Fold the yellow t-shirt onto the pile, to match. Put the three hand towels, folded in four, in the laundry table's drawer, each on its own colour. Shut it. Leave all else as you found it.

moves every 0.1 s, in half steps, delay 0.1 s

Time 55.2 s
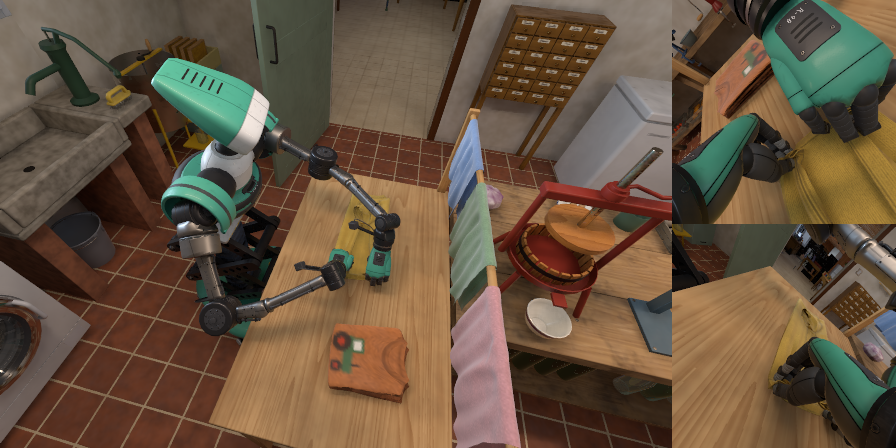C550 R511729393504599515521485597002t514534626i522549625m504553627r488554621l472550609e431711340 L540730386504599515521484596001t515464625i521448626m504449626r487451622l472450610e497675467

R501514502t502514496i499494498m500496498 Lt501487496i499509497m500504498
Rt502516495i499492497m500494498
Rm500495498
hold
Lt501486496
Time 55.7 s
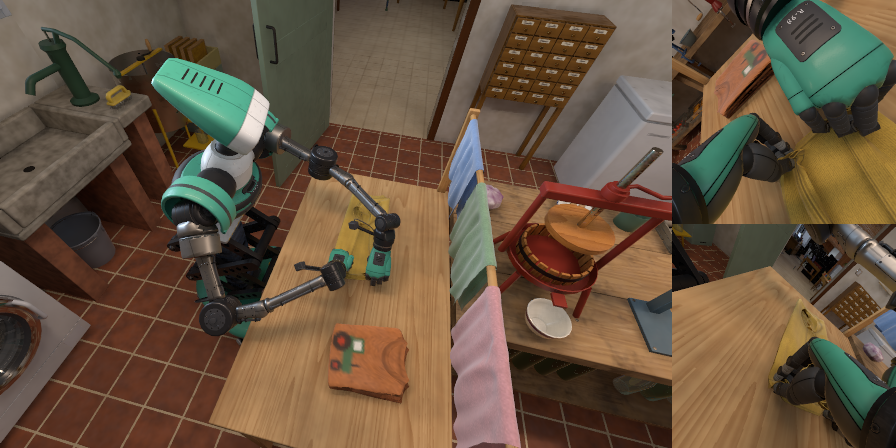C550 R511729393504599515521484597000t514535626i522549625m504552625r488547622l473549609e431711340 L540730386504599515521484596000t515464625i521449626m504449626r487453622l472451609e497675467

R501502502t503523492i498489496m501494498 L502498503t502479492i499513495m500506497
R501486504500500503500t505533486i497484493m501491496 L502480506t503469486i498518492m501509495
R502472506t505535483i497482491 L503466510498500501500t504466484i498520491m501510495
R503464510t505535483i497482491m501490495 L502460512
R501462514 L501460514497500500500
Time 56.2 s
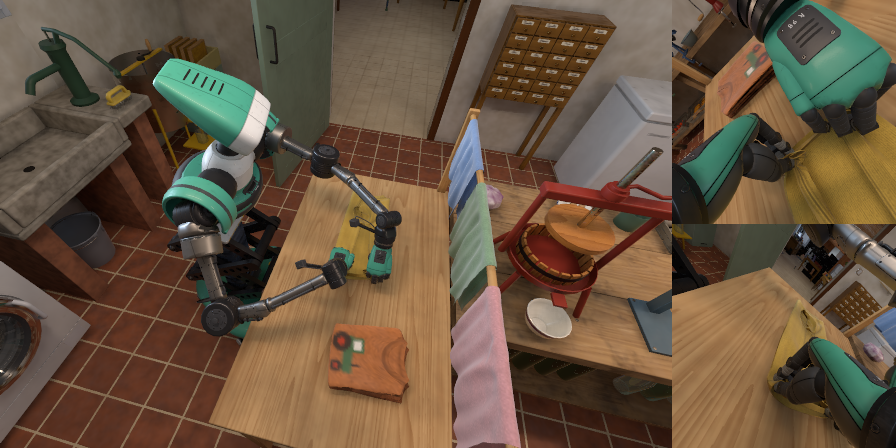C550 R511728393503599515521485597000t514537625i522548625m504551625r488547622l473549609e433710340 L541727387504599515521484596000t515463625i522449626m504449626r488453622l472451609e498674470

R501462517497500500500 L502462516496500501500e515478529
R504460517 L505462519i499520491e512474531
R505460519496500501500 L506462523496500501500
R504460525m499490495 L504460525496500501500
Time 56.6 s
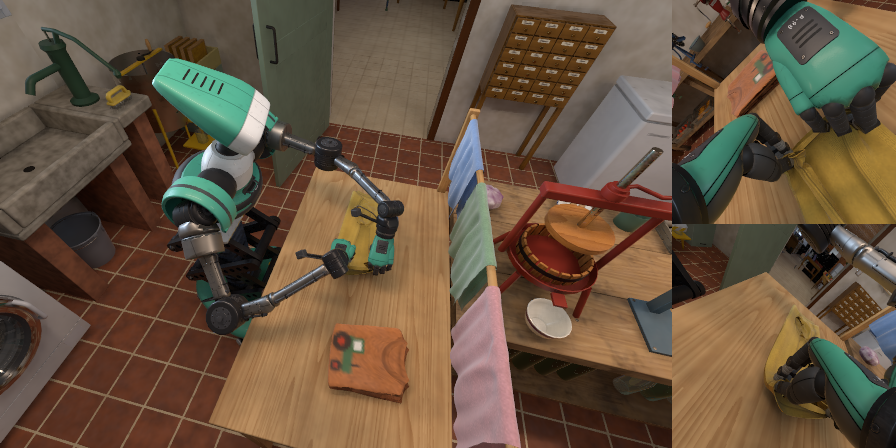C550 R512719396503599513521486597000t514538625i522549625m506551626r488547622l473549609e437708341 L542718390503599513521487597000t514462625i520449626m504449626r488453622l472451609e501670475

R507460531497500502500 L507460531494500502500
R507458535496500501500 L506460533494500502500
R510458538496500501500 L508460539494500502500
R510460541496500501500 L509460544493500503500
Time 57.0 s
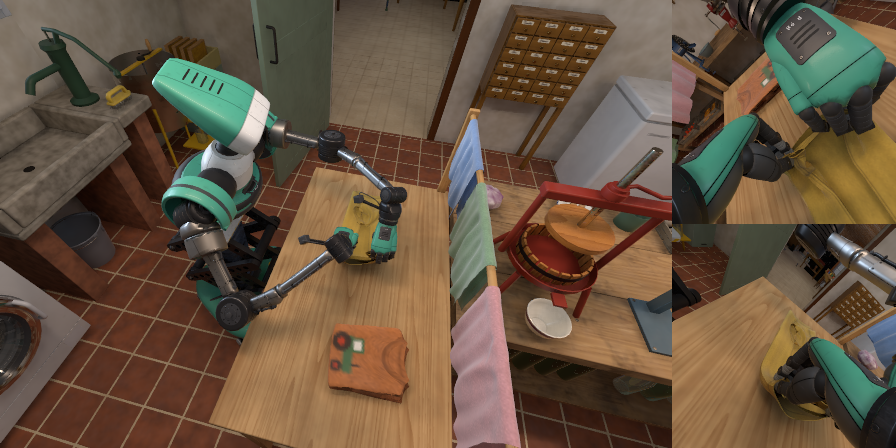C550 R513711402502599511521489597000t513538625i521549625m503550625r488547622l473549609e444706343 L543710396503600509521491597000t515462625i521449626m504449626r488453622l472451609e504668484

R509462547494500502500 L510462548493500503500
R511462552493500501500 L510464551491500502500
R511466555493500501500 L511466552490500503500
R511468558493500501500 L512470557490500503500
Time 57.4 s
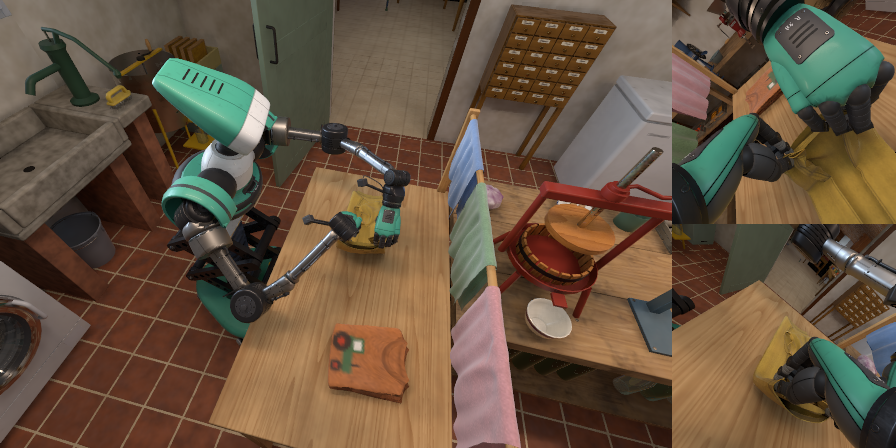C550 R515703411501600506521493598000t513538625i521549625m503550625r488547622l473549609e453702348 L545702405501600503521497598000t515462625i521449626m504449626r488453622l472451609e506667494

R513472561493500501500 L515472560490500503500
R513474564493500501500 L514476563490500503500
R514478566493500501500 L515478567488500504500
R512482567491500502500 L515482570487500503500e496506562
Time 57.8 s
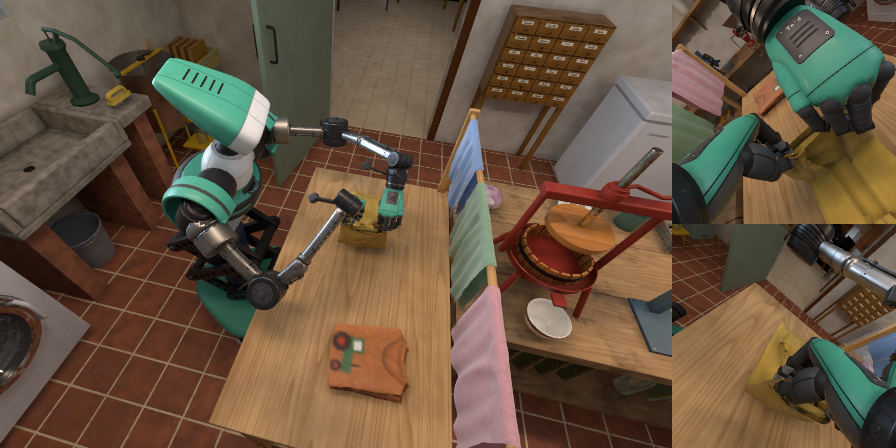C550 R518697423500600501521499598000t513538625i521549625m503550625r488547622l473549609e463697356 L548696417499600495521505598000t515462625i521449626m504449626r488453622l472451609e507668506

R515486567491500502500 L514488568487500503500
R514490568491500502500 L514494568488500504500
R514496568493502501500 L514496568488500504500
R515500567492500499500e529468543 L517500569488500504500
